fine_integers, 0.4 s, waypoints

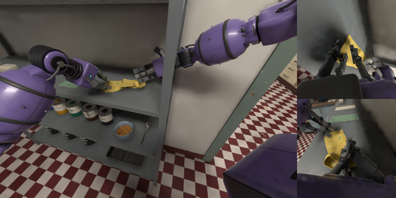R 704 -251 961, 58 69 -44, 62 -72 -31, 0. L 740 -84 947, 47 -54 -70, 34 -62 71, 23. Camera 213 -41 1231, 68 -38 -62, -48 -87 0
70355,-25139,96061,-21722,-5815,-11493,0,73981,-8423,94732,22875,6687,4230,2330

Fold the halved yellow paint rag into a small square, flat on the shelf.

70354,-25360,95988,-21737,-5818,-11486,3,74012,-8454,94642,22888,6688,4224,2321
